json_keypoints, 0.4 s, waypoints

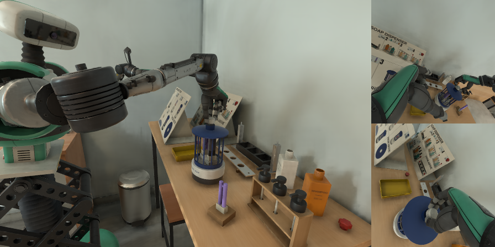R 583 -260 242, -1 -1 -100, 83 55 -2, 21, tips 18 28 124, 24 62 124, 6 66 125, -10 40 58, -21 39 53. L 486 51 351, 5 -93 -37, -100 -5 -2, 72, tips 15 12 123, 15 -106 124, 6 -44 74, -10 -40 67, -21 -39 60. Camera 211 -812 442, 42 85 -31, 90 -44 0
{"right": {"points": [584.4, -259.1, 362.2, 565.7, -271.7, 242.5, 600.0, -248.8, 241.9], "thumb": [17.6, 27.7, 124.2], "index": [23.6, 62.4, 124.1], "middle": [6.1, 65.6, 124.9], "ring": [-9.6, 40.2, 58.4], "little": [-21.1, 39.2, 53.2]}, "left": {"points": [480.5, 162.5, 395.1, 440.6, 48.8, 350.5, 532.3, 53.0, 352.0], "thumb": [15.1, 12.3, 123.0], "index": [15.4, -105.5, 123.8], "middle": [5.8, -43.6, 74.2], "ring": [-10.2, -39.7, 66.9], "little": [-21.0, -38.9, 60.1]}}

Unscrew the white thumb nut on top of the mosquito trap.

{"right": {"points": [585.1, -260.8, 362.8, 582.4, -273.9, 242.8, 585.0, -247.3, 242.8], "thumb": [14.2, 40.4, 121.1], "index": [23.1, 59.4, 123.3], "middle": [5.9, 57.7, 122.1], "ring": [-9.6, 41.1, 56.9], "little": [-21.1, 40.2, 51.9]}, "left": {"points": [481.1, 162.2, 395.3, 441.1, 48.5, 350.9, 532.7, 52.7, 352.3], "thumb": [15.0, 12.0, 123.1], "index": [15.4, -105.6, 124.0], "middle": [5.8, -43.4, 74.6], "ring": [-10.2, -39.6, 66.6], "little": [-21.3, -38.8, 60.6]}}
